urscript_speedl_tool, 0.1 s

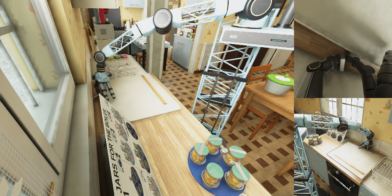R -350 560 852, -15 97 -19, 78 0 -62, 12, tips 0 -19 176, 30 123 159, 0 16 178, -30 123 158. Camera 589, 1 57 82, 100 -2 0

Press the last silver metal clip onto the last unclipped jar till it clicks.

speedl(in_tool([0.003, 0.002, -0.010, 0.00, 0.00, 0.00]), a=5)
rq_move(255)
set_thumb([0.000, 0.010, 0.000])
set_index([0.000, -0.030, 0.025])
set_middle([0.000, -0.016, 0.000])
set_ring([0.000, -0.028, 0.028])
